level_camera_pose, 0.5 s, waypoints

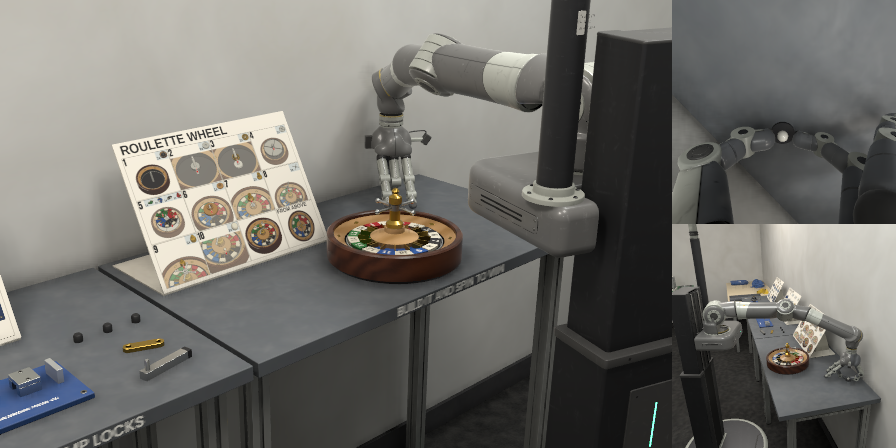R 136 693 2092, 0 100 -2, 15 -2 -99, 21, tips 0 -23 158, 30 123 159, 0 21 160, -30 125 157. Base. Camera 701, 0 35 94, 100 0 0
R534673773500600498515498401021t500500500i500500500m500500500r500500500 B500500500

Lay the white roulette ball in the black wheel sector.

R534673773500600498515498401005t500506500i500503497m500491500
